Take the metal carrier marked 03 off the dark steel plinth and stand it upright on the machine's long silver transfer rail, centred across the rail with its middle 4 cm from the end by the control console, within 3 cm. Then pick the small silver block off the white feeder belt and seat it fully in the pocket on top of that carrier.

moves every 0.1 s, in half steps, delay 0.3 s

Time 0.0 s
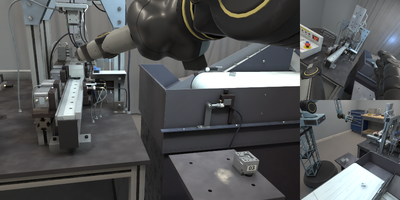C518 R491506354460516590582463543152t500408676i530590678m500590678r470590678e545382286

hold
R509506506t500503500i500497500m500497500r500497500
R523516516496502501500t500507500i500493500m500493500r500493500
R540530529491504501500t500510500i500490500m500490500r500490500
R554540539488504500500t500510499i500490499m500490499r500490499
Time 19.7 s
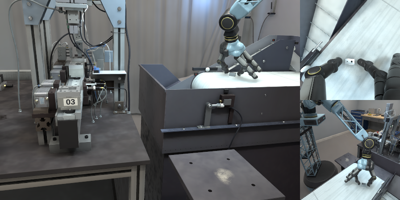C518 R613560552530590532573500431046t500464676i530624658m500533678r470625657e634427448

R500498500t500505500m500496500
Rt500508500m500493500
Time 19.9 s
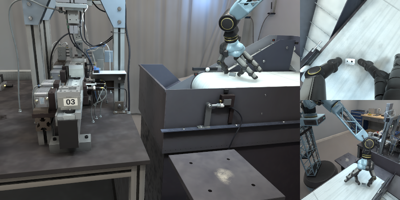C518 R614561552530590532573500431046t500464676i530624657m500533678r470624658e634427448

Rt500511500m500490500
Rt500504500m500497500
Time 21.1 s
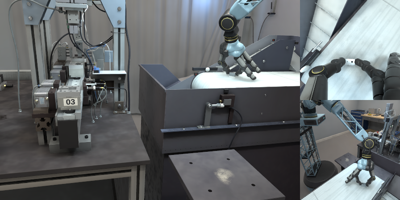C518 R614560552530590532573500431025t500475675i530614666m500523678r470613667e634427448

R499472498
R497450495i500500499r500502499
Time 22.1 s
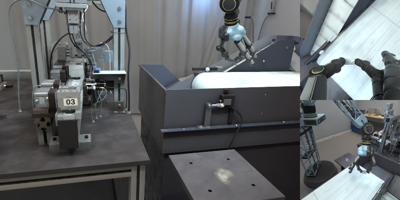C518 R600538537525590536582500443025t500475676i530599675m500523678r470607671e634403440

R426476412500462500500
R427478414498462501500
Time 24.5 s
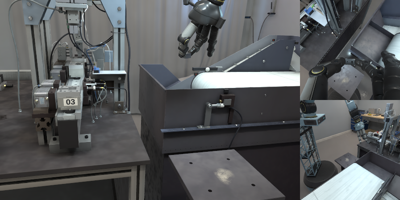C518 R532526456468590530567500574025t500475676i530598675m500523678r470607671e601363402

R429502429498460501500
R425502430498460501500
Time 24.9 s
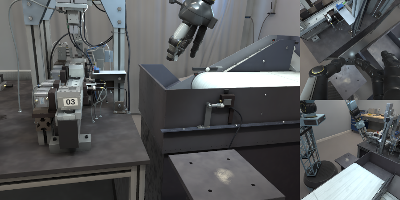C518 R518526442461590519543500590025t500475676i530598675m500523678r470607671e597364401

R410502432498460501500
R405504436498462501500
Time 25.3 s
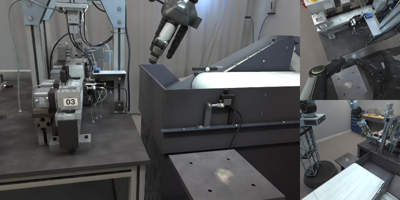C518 R501527427457590507517500599025t500475676i530598675m500523678r470607671e588366398

R394504455501470502500
R393506458501474502500
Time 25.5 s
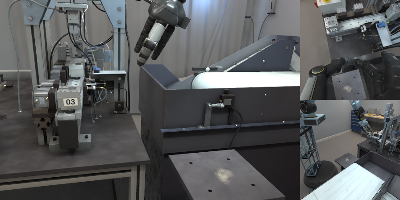C518 R491527421457590501503500600025t500475676i530598675m500523678r470607671e581369396

R393512460498480501500
R394518462500486500500
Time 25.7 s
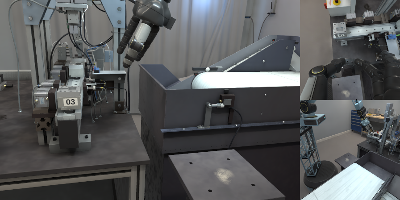C518 R481528416457590497492500600025t500475676i530598675m500523678r470607671e574372394

R405524464e424542461
R420528469501498502500e434540465
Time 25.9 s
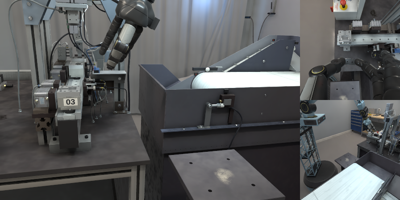C518 R470529412457590493484501599025t500475676i530598675m500523678r470607671e567376391

R441528476e451536477
R460524486
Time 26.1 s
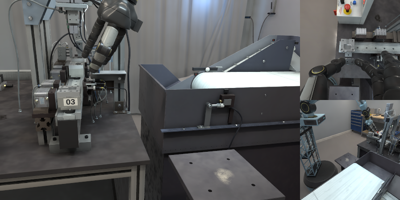C518 R460531408458590491481501598025t500475676i530598675m500523678r470607671e559380387

R478514493
R492504498
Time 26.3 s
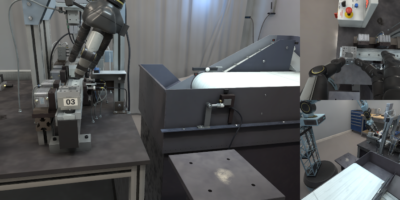C518 R453535405458590491481501598025t500475676i530598675m500523678r470607671e553384384

R500500500
hold
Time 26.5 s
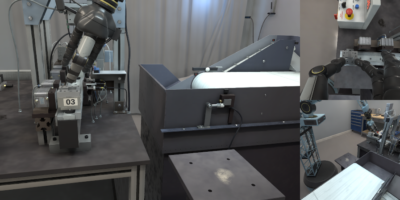C518 R450536404458590491481501598025t500475676i530598675m500523678r470607671e551386383

hold
R502506499
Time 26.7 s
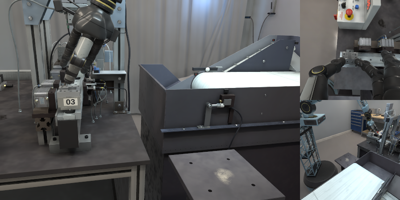C518 R450536404457590492481500598025t500475676i530598675m500523678r470607671e551386383

R504512499
R506516498
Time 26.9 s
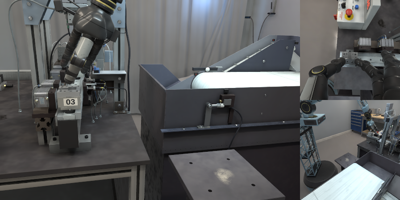C518 R450537404457590492481500598025t500475676i530598675m500523678r470607671e551386383

R504512499
R502508499
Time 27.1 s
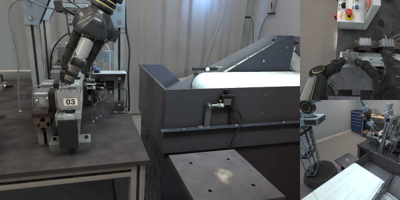C518 R451538404457590492481500598025t500475676i530598675m500523678r470607671e551387384

hold
hold
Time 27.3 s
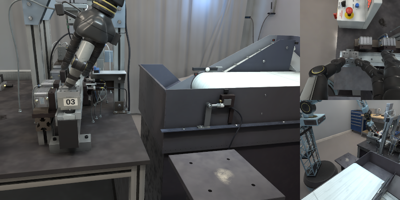C518 R451539404457590492481500598025t500475676i530598675m500523678r470607671e551388385

hold
hold
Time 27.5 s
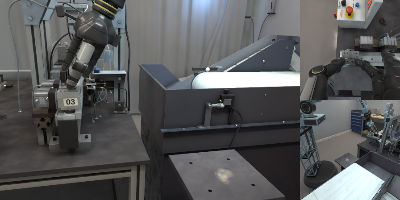C518 R451540404457590492481500598025t500475676i530598675m500523678r470607671e551388385

R501500502
R501502502
R501506502
R500508500
R500510500
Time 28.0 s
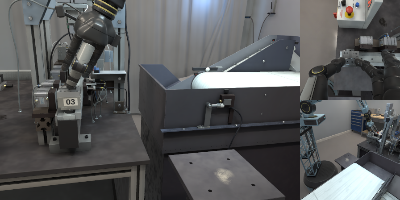C518 R451540404457590492481500598025t500475676i530598675m500523678r470607671e551388385

R500510500
R500500500
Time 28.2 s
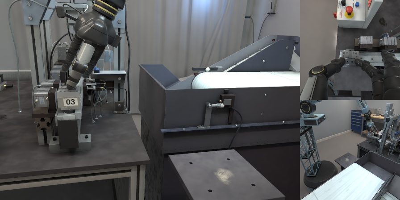C518 R451541404457590492481500598025t500475676i530598675m500523678r470607671e550389386

hold
hold
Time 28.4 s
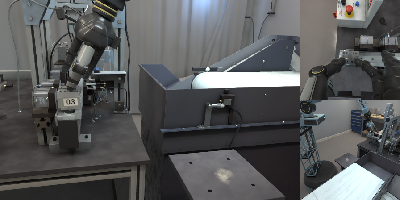C518 R451541404457590492481500598025t500475675i530598675m500523678r470607671e550389386

hold
hold
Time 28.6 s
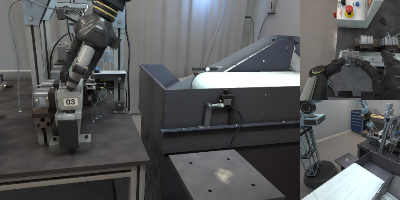C518 R451541404457590491481500598025t500475675i530598675m500523678r470607671e550389386

hold
Rt500506498m500489496
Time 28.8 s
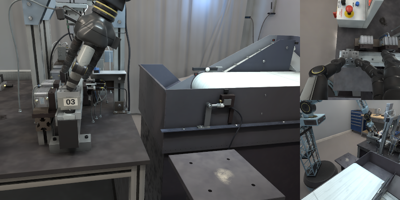C518 R451541404457590492481500598025t500475675i530598675m500523678r470607671e550389386

Rt500503499m500495498
Rt500499500m500500501
Rm500501500
Rt500499500
Rt500499500m500500499
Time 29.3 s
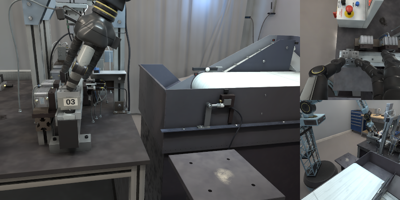C518 R451541404457590492481500598027t500475675i530598675m500524678r470607671e550389386

Rt500497500m500501500
Rt500493500i500505497m500506500r500503498
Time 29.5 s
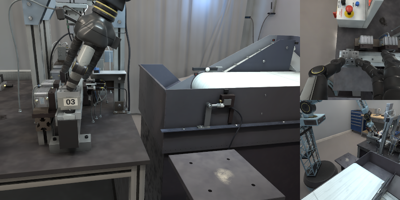C518 R451541404457590492481500598028t500474675i530598675m500525678r470607671e550389386

Rt500488500i500514491m500509500r500508495
Rt500488500i500515490m500511500r500511492
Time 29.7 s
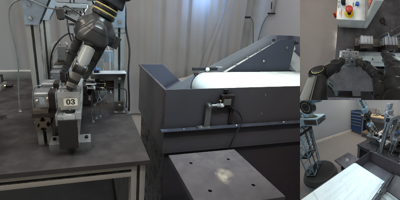C518 R451541404457590492481500598029t500474675i530598675m500526678r470607671e550389386

Rt500488500i500516489m500511500r500510492
Rt500489500i500513490m500511500r500509492
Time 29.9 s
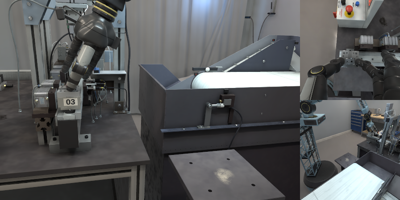C518 R451541404457590492481500598036t500470676i530601674m500529678r470609670e550389386

Rt500489500i500510492m500511500r500508493
Rt500488500m500512500r500509492
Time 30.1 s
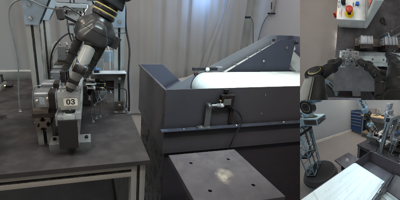C518 R451541404457590492481500598053t500461676i530614665m500537678r470616664e550389386

Rt500490500m500509500r500507494
hold
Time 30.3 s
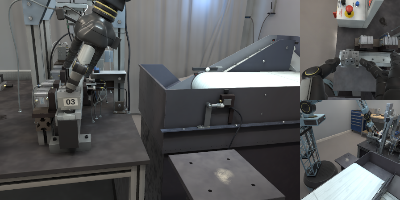C518 R451541404457590492481500598066t500454676i530621660m500544678r470618663e550389386

Rt500497500i500501499
hold
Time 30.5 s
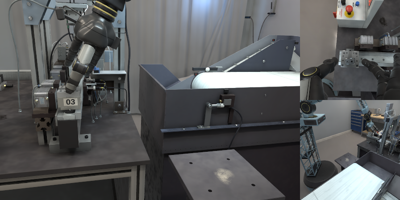C518 R451541404457590492481500598077t500449676i530623658m500549678r470621660e550389386

hold
R500498500
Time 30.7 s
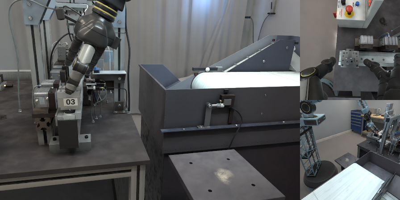C518 R451541404457590492481500598084t500445676i530624657m500553678r470625657e550389386

R500496500
R503486501
R503470501
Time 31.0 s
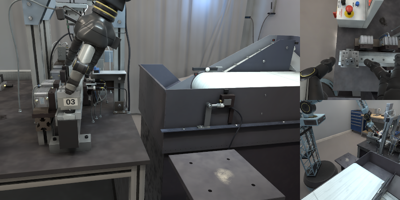C518 R451541404457590492481500598084t500445676i530625657m500553678r470625657e550389386

R511448502
R521430503
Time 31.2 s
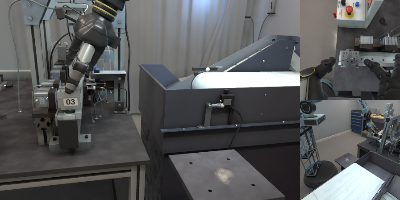C518 R451539404457590492481500598084t500445676i530625657m500553678r470625657e550388385

R535424506
R547426510
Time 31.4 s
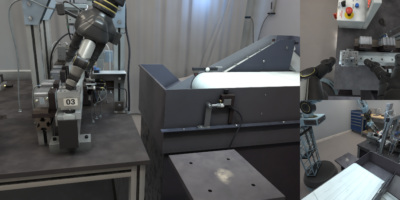C518 R452535404457590492481500598084t500445676i530625657m500553678r470625657e552385384

R547438510
R540452507
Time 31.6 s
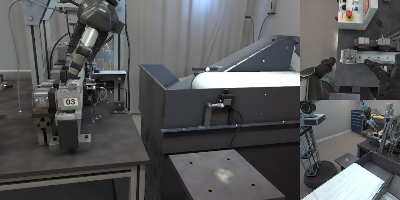C518 R455528405457590492482500598084t500445676i530625657m500553678r470625657e556379382

R526472502
hold
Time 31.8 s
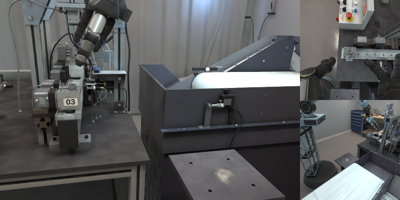C518 R460521406457590492482500598084t500445676i530625657m500553678r470625657e562373381

hold
hold
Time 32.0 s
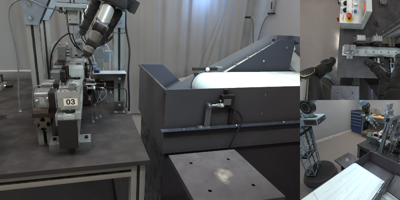C518 R463517406457590492482500598084t500445676i530625657m500553678r470625657e565370380

hold
hold
